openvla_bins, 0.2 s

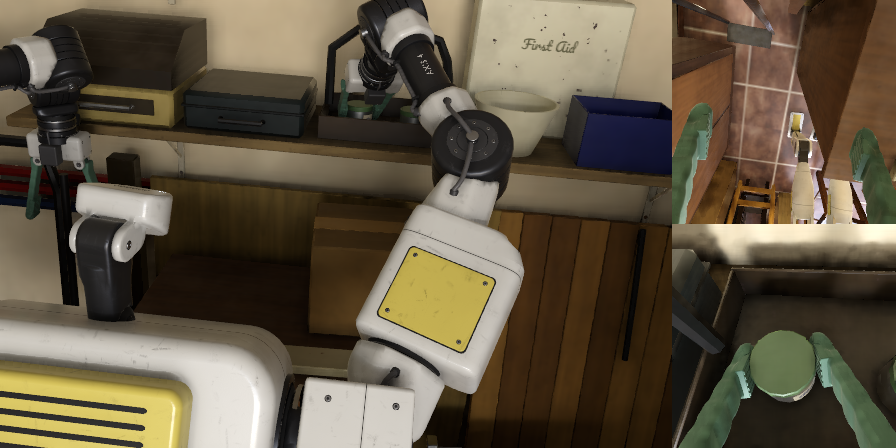R 46 -226 1311, -16 28 95, 98 -2 17, 47. L -501 -17 1236, -6 90 44, 99 10 -6, 124. Camera 743, 6 -90 -44

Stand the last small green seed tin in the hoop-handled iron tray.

128 130 129 128 128 128 129 128 128 128 128 128 128 255
